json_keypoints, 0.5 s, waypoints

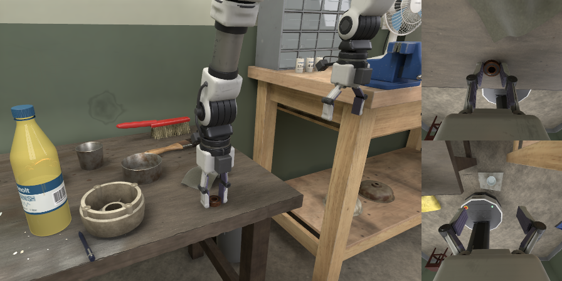R 529 -162 177, 0 0 -100, 0 -100 0, 96. L 563 188 15, 3 0 -100, 0 -100 0, 34. Camera 58 449 386, 83 -41 -37, -44 -90 0
{"right": {"points": [529.3, -161.9, 297.5, 529.0, -103.8, 177.5, 528.9, -219.8, 177.4]}, "left": {"points": [558.8, 188.3, 135.1, 562.7, 161.4, 15.2, 562.6, 215.1, 15.2]}}

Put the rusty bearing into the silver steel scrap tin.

{"right": {"points": [530.2, -161.0, 297.3, 529.9, -102.9, 177.3, 529.9, -218.9, 177.2]}, "left": {"points": [563.4, 192.2, 192.8, 568.2, 172.2, 72.8, 568.2, 213.4, 73.0]}}
